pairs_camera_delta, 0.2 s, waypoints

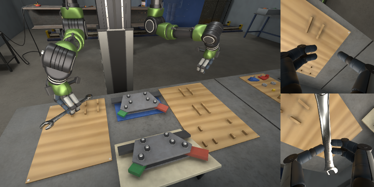R -290 75 546, 7 87 49, 88 18 -45, 14, tips 0 -15 128, 12 16 129, -12 16 129. L 379 -134 790, -3 77 63, 75 -40 53, 47, tips 0 33 129, 12 -32 131, -12 -31 130. Base. Camera 537, 4 -77 -63

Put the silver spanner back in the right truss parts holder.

R: position x=-29 y=+11 z=-1 rotation rx=+5.0 ry=-10.9 rz=-3.8 grip=-14 thumb thumb_x=+0 thumb_y=+11 thumb_z=-7 index index_x=+0 index_y=-8 index_z=-4 middle middle_x=+0 middle_y=-9 middle_z=-4 | L: position x=+1 y=+0 z=+1 grip=+1 thumb thumb_x=+0 thumb_y=+0 thumb_z=+0 index index_x=+0 index_y=+1 index_z=+0 middle middle_x=+0 middle_y=+0 middle_z=+0 | base forward=+0 left=+0 turn_left=+0.0
